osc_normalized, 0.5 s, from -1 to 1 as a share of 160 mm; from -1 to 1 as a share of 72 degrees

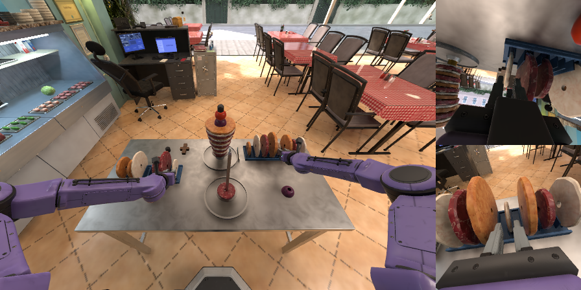R 713 -377 92, 85 1 -53, 1 -100 0, 25. L 550 236 112, 76 1 -64, -1 100 0, 23. Base. Head 0 45. Camera 132 0 719, 71 0 -70, 0 -100 0

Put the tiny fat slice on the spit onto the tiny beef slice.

[0.011, -0.004, -0.018, 0.000, 0.000, 0.000, 0.48, 0.000, 0.000, 0.000, 0.000, 0.000, 0.000, 0.50, 0.000, 0.000, 0.000, 0.000, 0.000]
